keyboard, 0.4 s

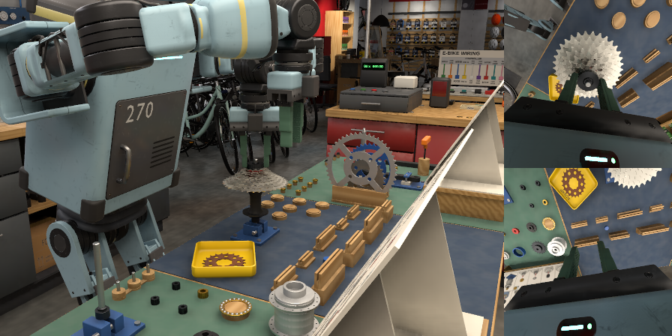R 71 179 878, 0 100 0, 46 0 89, 35. L 7 271 1071, 0 100 0, 100 0 -1, 37. Camera 451, 0 26 97, 100 0 0

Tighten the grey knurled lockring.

R> z10 L> e23 x37
